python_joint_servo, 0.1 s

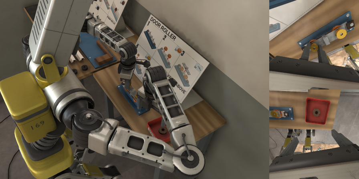R joints 81 56 -70 133 -84 103 63, 315 -193 162, -1 0 -100, 22 -98 0, 110. L joints 80 29 -90 111 81 -89 -145, 378 69 62, 0 0 -100, -72 -69 0, 25. Torso joints 351. Base. Camera -83 -646 970, 38 55 -74, 83 -56 1
right.servo_j([1.420, 0.984, -1.213, 2.314, -1.468, 1.800, 1.106])
right.gripper.move(0.110)
left.servo_j([1.402, 0.509, -1.566, 1.930, 1.406, -1.552, -2.528])
left.gripper.move(0.025)
torso.move(0.351)
base.move(0.000, 0.000, 0.000)

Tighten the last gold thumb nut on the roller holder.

left.gripper.move(0.039)
